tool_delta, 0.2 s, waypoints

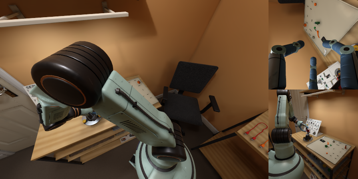R -224 505 333, 47 56 68, -73 68 -6, 52, tips 0 -33 147, 30 17 146, -29 17 147. Base. Head -48 48. Camera 1553, 0 74 67, 100 0 0

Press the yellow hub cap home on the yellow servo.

R502502497496510515499t500500500i500500500m500500500 B500500500
